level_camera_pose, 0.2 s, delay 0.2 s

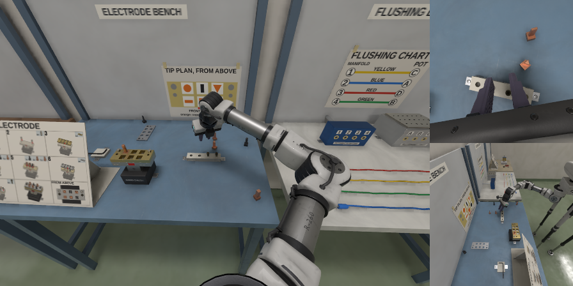R -46 436 584, -16 90 40, 93 -1 38, 26. Base. Camera 545, 0 63 78, 100 0 0
R488609396484590540593499538026 B500500500

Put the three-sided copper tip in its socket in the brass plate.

R501617402483590540592500540029
